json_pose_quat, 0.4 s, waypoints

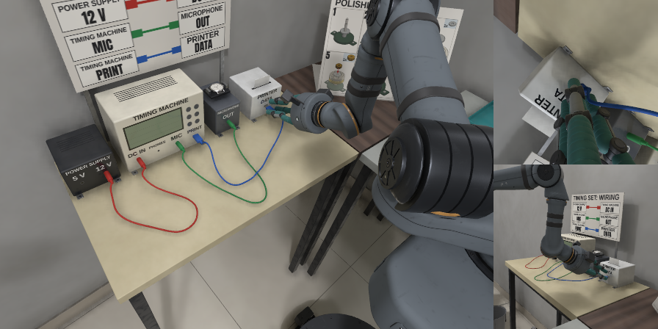R 663 -116 52, 86 -5 -50, -50 5 -86, 20. Camera 138 429 633, 50 -44 -75, -59 -80 7
{"arm": {"position": [0.663, -0.116, 0.052], "rotation": [0.345, -0.589, 0.637, -0.358], "gripper": 0.020}}

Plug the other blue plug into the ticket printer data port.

{"arm": {"position": [0.667, -0.116, 0.051], "rotation": [0.346, -0.592, 0.633, -0.358], "gripper": 0.000}}
